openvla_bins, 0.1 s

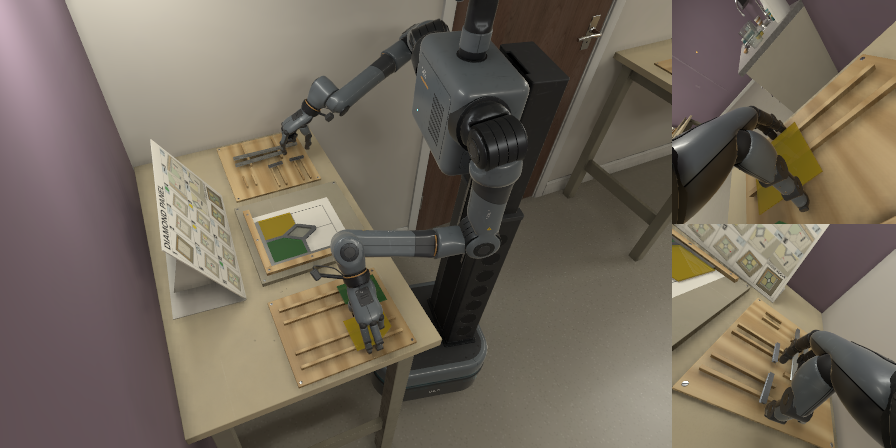R -137 -259 1614, -1 68 73, -96 18 -19, 41, tips 17 7 124, 27 86 125, 6 44 75, -13 40 67. L 71 262 1184, 11 67 74, -38 -66 65, 92, tips 17 8 123, 28 -99 125, 6 -101 125, -13 -40 66. Base. Camera 1061, 0 -68 -73

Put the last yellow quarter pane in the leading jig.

128 128 128 128 128 128 110 128 128 128 128 128 128 128 128 128 128 128 128 128 128 128 128 128 128 227 128 130 128 128 128 128 128 130 128 128 128 128 128 128 128
